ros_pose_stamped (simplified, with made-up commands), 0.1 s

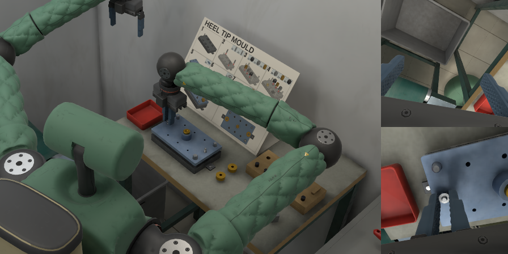R 591 127 69, 0 0 -100, -24 -97 0, 14. L 797 453 188, 0 0 -100, 0 -100 0, 110. Camera -594 -631 1283, 65 37 -66, 54 -84 6
right_pose: {position: {x: 0.5907, y: 0.1271, z: 0.0688}, orientation: {x: -0.993, y: 0.120, z: 0.002, w: 0.001}}
right_gripper: {position: 0.0144}
left_pose: {position: {x: 0.7969, y: 0.4531, z: 0.1884}, orientation: {x: 1.000, y: 0.000, z: -0.001, w: 0.001}}
left_gripper: {position: 0.1100}

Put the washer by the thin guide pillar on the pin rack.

right_pose: {position: {x: 0.5904, y: 0.1275, z: 0.0714}, orientation: {x: -0.993, y: 0.120, z: 0.001, w: 0.002}}
right_gripper: {position: 0.0115}
left_pose: {position: {x: 0.7970, y: 0.4531, z: 0.1883}, orientation: {x: 1.000, y: 0.000, z: -0.001, w: 0.000}}
